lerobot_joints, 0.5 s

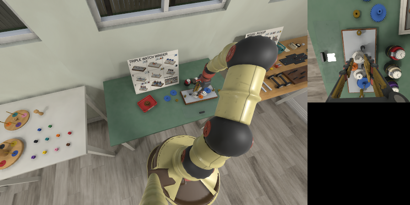R joints 24 17 36 90 0 37 57, 537 -229 78, 0 0 -100, 99 14 0, 36. Torso joints 254. Base. Camera 43 182 887, 47 -4 -88, -9 -100 0
{"j1.pos": 24.4, "j2.pos": 16.8, "j3.pos": 35.8, "j4.pos": 90.2, "j5.pos": -0.1, "j6.pos": 37.0, "j7.pos": 57.3, "grip.pos": 28, "t1.pos": 253.8, "forward.pos": 0.0, "left.pos": 0.0, "turn_left.pos": 0.0}

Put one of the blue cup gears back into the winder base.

{"j1.pos": 19.3, "j2.pos": 11.7, "j3.pos": 35.0, "j4.pos": 93.8, "j5.pos": -0.1, "j6.pos": 39.2, "j7.pos": 62.5, "grip.pos": 27, "t1.pos": 253.7, "forward.pos": 0.0, "left.pos": 0.0, "turn_left.pos": 0.0}
